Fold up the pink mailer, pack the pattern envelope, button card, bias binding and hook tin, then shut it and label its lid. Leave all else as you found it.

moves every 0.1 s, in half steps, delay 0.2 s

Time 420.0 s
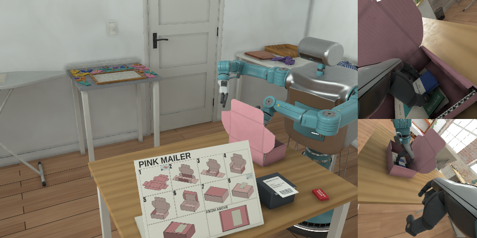C524 R562661674500600500485500401038t516510614i515582614m506544574e594630761 L589688609500600500581500558050t515485624i521420625m504419625e660640570

hold
hold
hold
hold
L500496500
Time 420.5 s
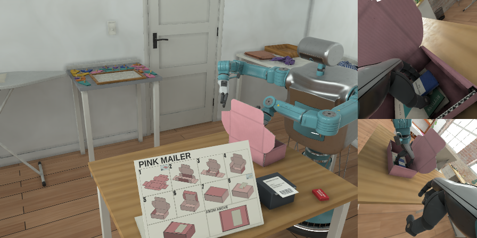C524 R562661674500600500485500401038t516510614i515582614m506544574e594630761 L589688609500600500581500558058t515490624i521417625m504417625e660640570

L500478500
L500454502
L502432502
L508422503e498454498
L532428496500502500500e511456481
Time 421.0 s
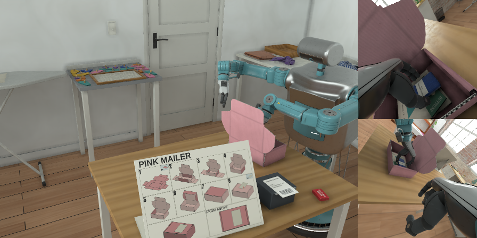C524 R562661674500600500485500401038t516510614i515582614m506544574e594630761 L589683609500600500581500558058t515490624i521417625m504417625e660637570

L555442484500506500500
L567466456500508498500
L567486427500510498500
L566498412500512498500
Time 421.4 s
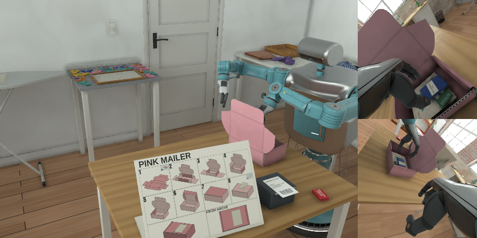C524 R562662674500600500485500401038t516510614i515582614m506544574e594630761 L596668608499600500582501557058t515490624i521417625m504417625e663629565

L564500410500514498500e599504427
L562502410500514498500e606502437
L562500410500512500500e611504447
L562502410500512500500e613508457
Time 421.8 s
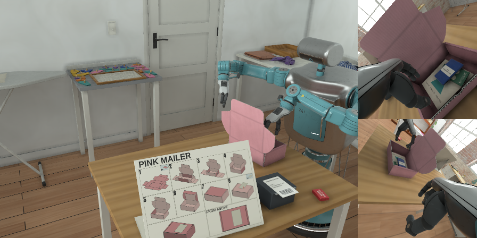C524 R562661674500600500485500401038t516510614i515582614m506544574e594630761 L610666591500600500587500549058t515490624i521417625m504417625e681630550

L560502408500512498500e612506467
L554502404500512498500
L546500401500514500500
L537502397500514500500
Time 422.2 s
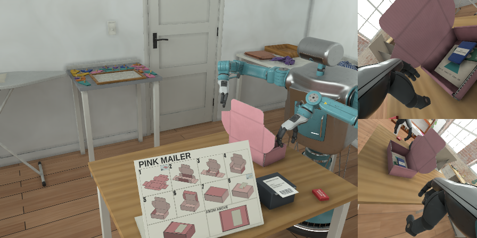C524 R562662674500600500485500401038t516510614i515582614m506544574e594630761 L623667571500600500591500541058t515490624i521417625m504417625e704632540

L533502396500512500500
L529502396500512500500
L529502394500512500500
L529504394500512500500
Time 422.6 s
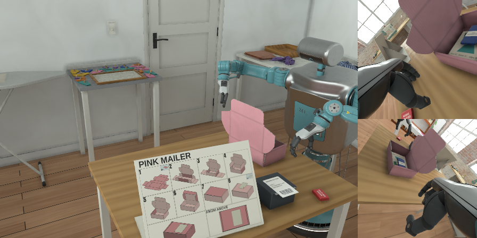C524 R562661674500600500485500401038t516510614i515582614m506544574e594630761 L631667550500600500595500532058t515490624i521417625m504417625e723633538

L527508396500512500500e522496503
L526522404498512500500
L521540418498510500500
L515554451
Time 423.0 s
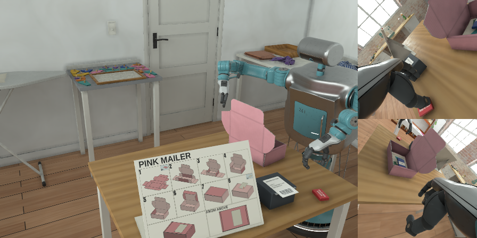C524 R562661674500600500485500401038t516510614i515582614m506544574e594630761 L637668527500600501597500523058t515490624i521417625m504417625e731633539

L505554480
L502534496
hold
hold
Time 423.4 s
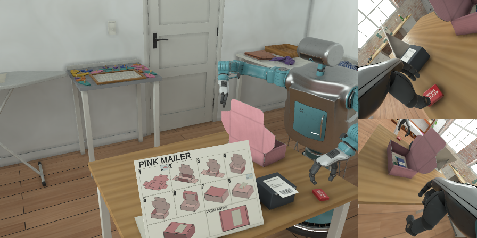C524 R562661674500600500485500401038t516510614i515582614m506544574e594630761 L640678516500600500598500518058t515490624i521417625m504417625e732636539

L500500500500502500500
hold
hold
L508520497500506500500
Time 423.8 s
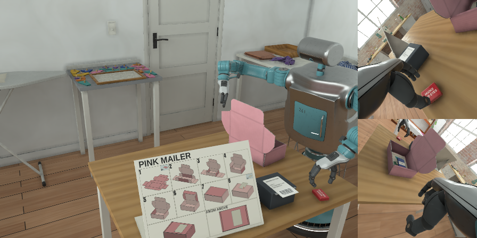C524 R562661674500600500485500401038t516510614i515582614m506544574e594630761 L640679515500600500598500518058t515490624i521417625m504417625e732636539

L514540495500510500500
L512548495500508500500
L504544500
L500536502
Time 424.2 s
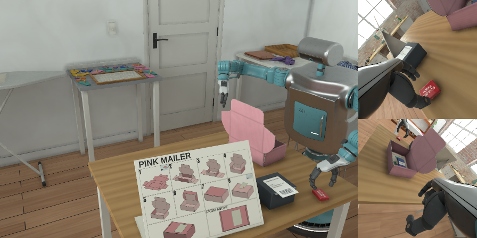C524 R562661674500600500485500401038t516510614i515582614m506544574e594630761 L641683515500600500599500514058t515490624i521417625m504417625e733638539

L500528500
L500520500
L500512500
hold
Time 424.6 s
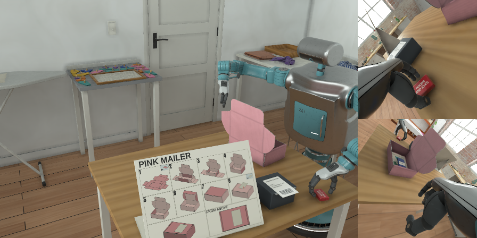C524 R562661674500600500485500401038t516510614i515582614m506544574e594630761 L642691515500600500599500513058t515490624i521417625m504417625e734640540

hold
hold
Lt500494500i500505500m500505500
hold
Li500505500m500505500
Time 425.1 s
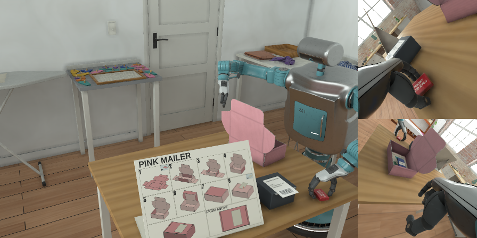C524 R562661674500600500485500401038t516510614i515582614m506544574e594630761 L642693515500600500599500513058t515490624i521417625m504417625e733640540

Lt500496500i500505500m500505500
Lt500496500i500505500m500505500
Li500505500m500505500
Lt500496500i500504500m500505500
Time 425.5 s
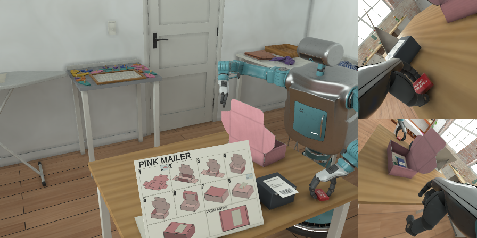C524 R562661674500600500485500401038t516510614i515582614m506544574e594630761 L642693515500600500599500513045t515483624i521424625m504424625e734640540

Lt500496500i500504500m500505500
Lt499500500i500504500m500505500
Lt500498500i500501500m499500500
Lt500494499i500502499m500500499
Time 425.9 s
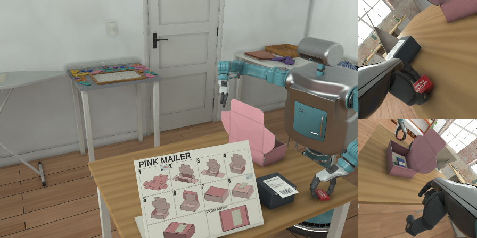C524 R562661674500600500485500401038t516510614i515582614m506544574e594630761 L642693515500600500599500513037t515481624i521428625m504429625e734640540

Lt501488498i500504499m500501499
Li500505499m500503499
Li500507499m500504499
Lm500505499
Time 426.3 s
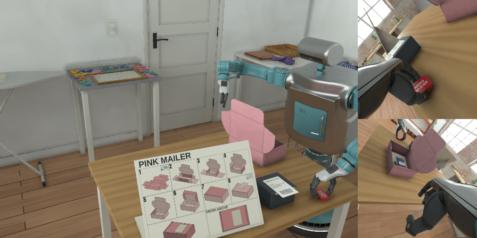C524 R562661674500600500485500401038t516510614i515582614m506544574e594630761 L642693515500600500599500513036t515479624i521428625m504428625e734640540

hold
Lt500490498
R499498492496504494500 L500496500
R501496480485508485500 L500488500
R502496470479512479500 L500466500
R502496466478514477500 L500438500
R502496466476514475500 L498414504e498470496
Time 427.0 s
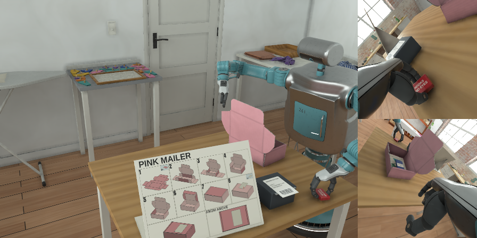C524 R562661672505600495482496402038t516510614i515582614m506544574e594630761 L642692515500600500599500513035t515479624i521429625m504429625e734640540

R502496466476514475500 L495402512500498500500
R502496468476514477500 L488412535500494500500
R502496466476514477500 L478436564500490500500
R502498466476514477500 L472464586500486498500
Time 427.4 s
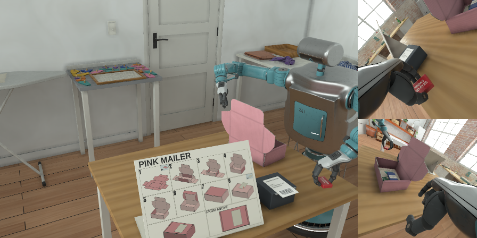C524 R563660664520595478470484406038t516510614i515582614m506544574e593632760 L642675516500600500599500513035t515479624i521429625m504429625e734635539

R502498466476514475500 L466484598500482498500
R504498466476514475500 L466496600502482500500
R504498466476514477500 L467498602502482502500e460494497
R504498466476514477500 L465500603500482500500e450492495
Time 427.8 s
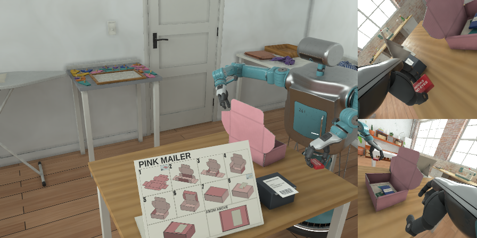C524 R564659656533585459457475413038t516510614i515582614m506544574e592633759 L636666533501600499597500523035t515479624i521429625m504429625e730633539

R504498466476514475500 L465500603500484500500
R502500474483510481500 L460500599502484500500
L454498595502482500500
R502500498498502498500 L446498594500482500500
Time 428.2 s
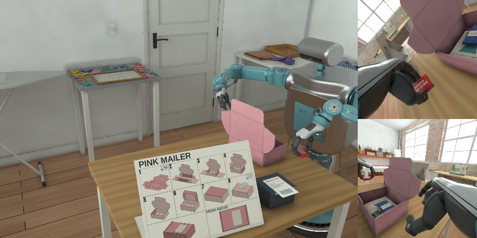C524 R565658648541570442444469423038t516510614i515582614m506544574e592636758 L629666554500600499594500535035t515479624i521429625m504429625e719632538

L440498590500482500500
L437498586500482500500e386486539
L435498582500482500500e391484549
L443498574500484500500e405488550
